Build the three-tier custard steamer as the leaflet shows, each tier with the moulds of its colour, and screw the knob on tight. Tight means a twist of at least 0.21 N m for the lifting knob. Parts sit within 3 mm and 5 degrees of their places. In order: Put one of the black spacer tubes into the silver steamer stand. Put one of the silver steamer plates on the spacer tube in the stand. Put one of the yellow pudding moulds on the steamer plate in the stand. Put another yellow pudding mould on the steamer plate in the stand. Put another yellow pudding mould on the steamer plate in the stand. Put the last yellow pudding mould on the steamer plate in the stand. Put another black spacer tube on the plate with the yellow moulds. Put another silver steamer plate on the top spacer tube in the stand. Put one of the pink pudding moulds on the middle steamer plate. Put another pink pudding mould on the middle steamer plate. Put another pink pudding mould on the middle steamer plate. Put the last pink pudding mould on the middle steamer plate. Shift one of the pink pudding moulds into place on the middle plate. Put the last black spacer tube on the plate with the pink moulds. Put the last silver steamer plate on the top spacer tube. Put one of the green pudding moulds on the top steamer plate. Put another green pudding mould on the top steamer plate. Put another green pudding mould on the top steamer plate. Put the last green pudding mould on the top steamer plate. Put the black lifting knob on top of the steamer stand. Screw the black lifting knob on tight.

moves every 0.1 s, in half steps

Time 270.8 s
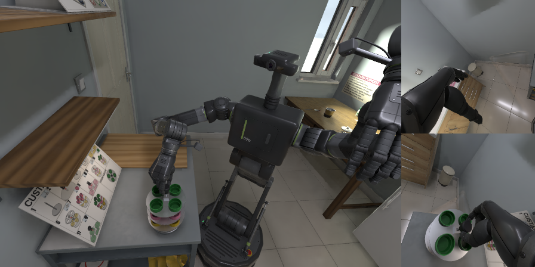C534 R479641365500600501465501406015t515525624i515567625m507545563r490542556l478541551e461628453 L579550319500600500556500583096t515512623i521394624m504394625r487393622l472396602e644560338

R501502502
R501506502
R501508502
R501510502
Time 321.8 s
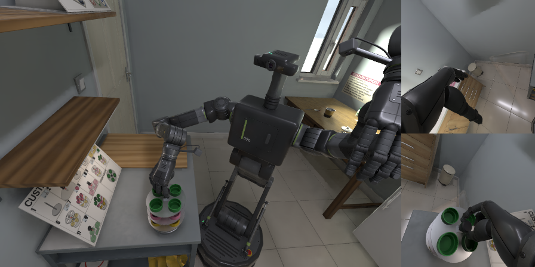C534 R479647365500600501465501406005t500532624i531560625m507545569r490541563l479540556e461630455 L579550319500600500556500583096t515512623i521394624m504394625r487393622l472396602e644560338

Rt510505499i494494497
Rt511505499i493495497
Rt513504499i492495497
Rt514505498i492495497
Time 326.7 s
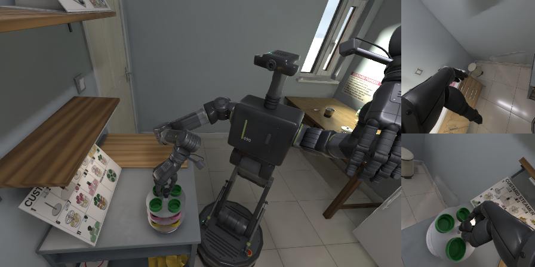C534 R479647366500600500420500440013t513527624i516566625m507545563r490543556l478542551e465633444 L579550319500600500556500583096t515512623i521394624m504394625r487393622l472396602e644560338

R500506503501510502500
hold
R501504504502508499500
R500504503502510499500t515542480i507464482
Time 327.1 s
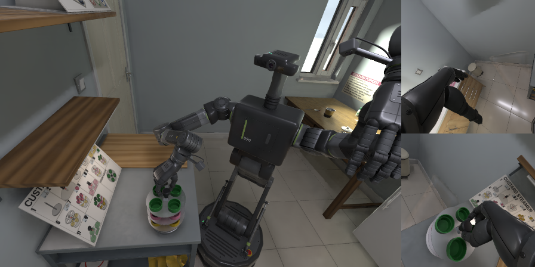C534 R479647366500600500417500444013t513527624i516566625m507545563r490543556l478542551e465633442 L579550319500600500556500583096t515512623i521394624m504394625r487393622l472396602e644560338

R500506503500510500500
R501506504500508500500
R501506504500508500500
R500498500500498500500
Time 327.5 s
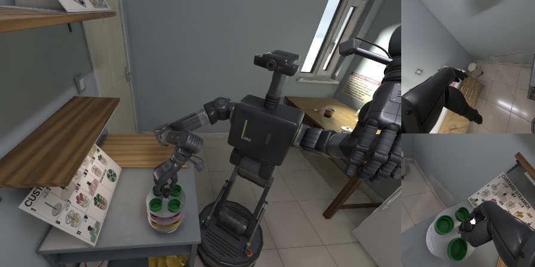C534 R479647366500600500415500447013t514527624i515566625m507545563r490543556l478542551e466633442 L579550319500600500556500583096t515512623i521394624m504394625r487393622l472396602e644560338

hold
hold
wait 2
Rt509525492i503479493
Rt501502500i500498500e496492501
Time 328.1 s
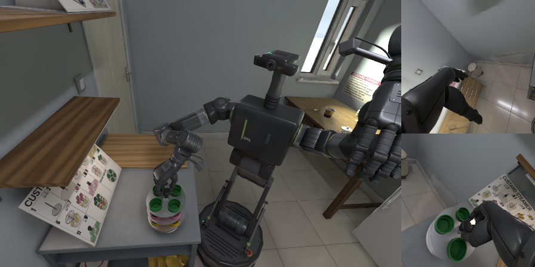C534 R479647366500600500416500445014t514526624i515566625m507545563r490543556l478542551e466633442 L579550319500600500556500583096t515512623i521394624m504394625r487393622l472396602e644560338

R501498502t500499500i500501500
Rt501499500i500501500
Rt501499500i500502500
Rt501498500i500502500
Rt501492500i500508500m500499504r500499502l500499501
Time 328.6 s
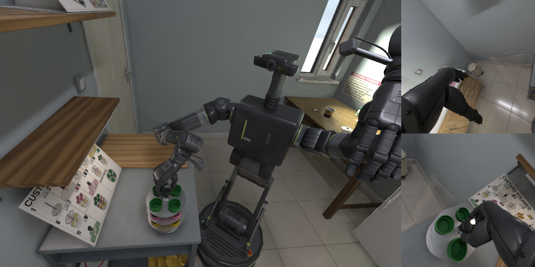C534 R479647366500600500416500446018t514523625i515569626m507545563r490543556l478542551e465632442 L579550319500600500556500583096t515512623i521394624m504394625r487393622l472396602e644560338

Rt501492500i500509500m500499506r500498506l501498505
Rt501495500i500505500m500500506r500499505l501499504
Rt501499500m499500506r500499503l500500504
Rm499500506r500498504l500499504
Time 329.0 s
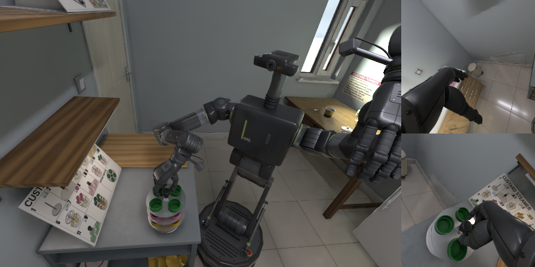C534 R479647366500600500416500446028t515517625i515576626m507544569r490541561l478540555e465632442 L579550319500600500556500583096t515512623i521394624m504394625r487393622l472396602e644560338

Rl501499504e495488504
Rl501499503
R500496503r500500502
Rl500500501
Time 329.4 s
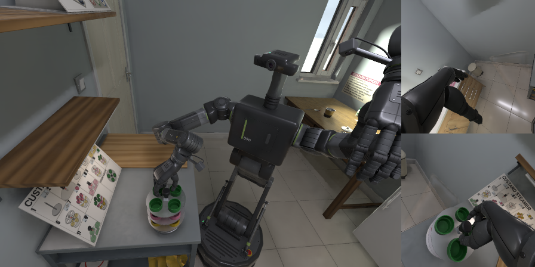C534 R479647366500600500416500446028t515517625i515576626m506543574r490539565l479539559e464630443 L579550319500600500556500583096t515512623i521394624m504394625r487393622l472396602e644560338

Rr500501501
Rr500501501
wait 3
R501498504
hold
hold
